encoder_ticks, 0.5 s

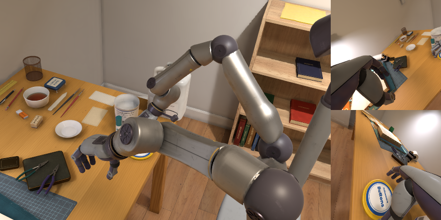R joints 7 38 103 37 21 -94, 510 -222 32, 1 1 -100, 64 77 2, 106, tips 17 -25 128, 30 128 129, 6 129 129, -19 127 127. L joints -24 2 120 -46 31 38, 468 180 325, 7 -1 -100, -97 22 -7, 49, tips 17 -19 137, 25 -84 139, 5 -84 138, -15 -85 134. Camera 150 735 1054, 21 -75 -63, -94 -34 8
2125,2475,3219,2468,2289,984,106,17,-25,128,30,128,129,6,129,129,-19,127,127,1780,2075,3409,1525,2404,2482,49,17,-19,137,25,-84,139,5,-84,138,-15,-85,134

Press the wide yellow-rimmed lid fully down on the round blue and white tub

2139,2501,3213,2508,2280,930,106,16,-14,136,28,114,138,5,116,138,-17,113,134,1780,2075,3409,1525,2404,2482,49,17,-19,137,25,-84,139,5,-85,138,-15,-85,134
